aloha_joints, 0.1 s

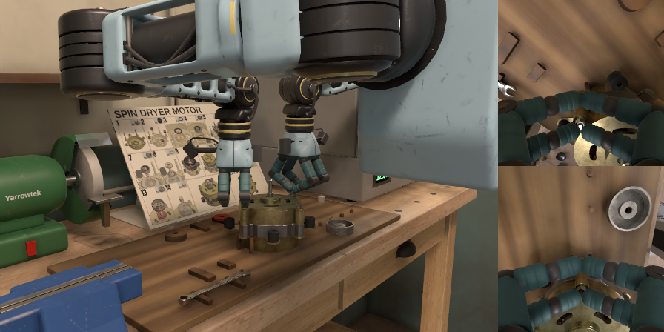R joints 93 50 -105 119 -95 78 72, 402 -162 92, 0 0 -100, -100 5 0, 0, tips 19 -6 109, 19 7 109, -19 8 109, -19 -8 109. L joints 85 20 -96 100 -96 84 33, 417 11 92, 0 0 -100, 68 -74 0, 0, tips 19 7 108, 19 -7 108, -19 -9 109, -19 8 109. Torso joints 766. Base. Camera -135 573 318, 67 -72 -18, -74 -68 0
[1.490, 0.355, -1.669, 1.747, -1.671, 1.458, 0.572, 0.00, 0.019, 0.007, 0.108, 0.019, -0.007, 0.108, -0.019, -0.009, 0.109, -0.019, 0.008, 0.109, 1.626, 0.873, -1.830, 2.079, -1.653, 1.365, 1.262, 0.00, 0.019, -0.006, 0.109, 0.019, 0.007, 0.109, -0.019, 0.008, 0.109, -0.019, -0.008, 0.109, 0.766, 0.000, 0.000, 0.000]

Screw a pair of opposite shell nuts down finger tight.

[1.503, 0.308, -1.682, 1.693, -1.662, 1.449, -0.063, 0.00, 0.019, 0.006, 0.107, 0.019, -0.006, 0.108, -0.019, -0.006, 0.107, -0.019, 0.006, 0.107, 1.607, 0.873, -1.816, 2.113, -1.668, 1.377, 1.927, 0.00, 0.019, -0.004, 0.108, 0.019, 0.004, 0.107, -0.019, 0.005, 0.107, -0.019, -0.005, 0.107, 0.766, 0.000, 0.000, 0.000]
